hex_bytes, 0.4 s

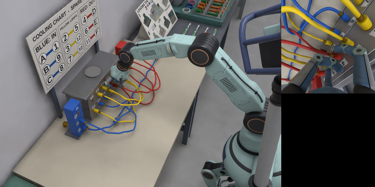R -144 1037 1060, -33 93 15, -85 -36 39, 39, tips 0 28 101, 22 14 140, -25 14 141. Base. Camera 2014, -1 72 69, 100 1 0

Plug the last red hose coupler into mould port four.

7FC804801800800800C988008018007C679C82E883787817800800800
